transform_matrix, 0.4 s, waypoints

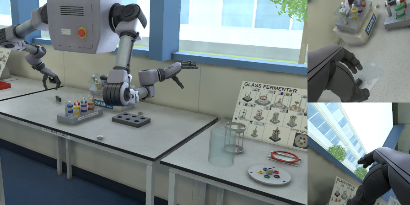R 323 -378 1103, 61 -61 -50, 35 -35 87, 96, tips 15 -12 123, 26 105 124, 5 106 125, -16 106 122, -40 102 103. L 356 572 914, 0 0 -100, -67 74 0, 45, tips 15 -17 124, 23 -77 126, 5 -77 125, -11 -40 66, -27 -38 59. Base. Camera -1221 -966 1425, 86 43 -27, 46 -89 3
right matrix: 0.709 0.353 0.611 0.323 0.705 -0.354 -0.615 -0.378 -0.001 0.866 -0.499 1.103; gripper: 0.096; thumb: 0.015 -0.012 0.123; index: 0.026 0.105 0.124; middle: 0.005 0.106 0.125; ring: -0.016 0.106 0.122; little: -0.040 0.102 0.103
left matrix: -0.741 -0.671 -0.003 0.356 -0.671 0.741 0.001 0.572 0.001 0.003 -1.000 0.914; gripper: 0.045; thumb: 0.015 -0.017 0.124; index: 0.023 -0.077 0.126; middle: 0.005 -0.077 0.125; ring: -0.011 -0.040 0.066; little: -0.027 -0.038 0.059
base: 0.000 0.000 0.000

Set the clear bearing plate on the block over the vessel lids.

right matrix: 0.710 0.353 0.610 0.323 0.705 -0.354 -0.615 -0.379 -0.001 0.866 -0.500 1.103
left matrix: -0.705 -0.709 -0.002 0.368 -0.709 0.705 0.001 0.574 0.001 0.002 -1.000 0.909; gripper: 0.040; thumb: 0.015 -0.020 0.124; index: 0.023 -0.072 0.126; middle: 0.005 -0.073 0.125
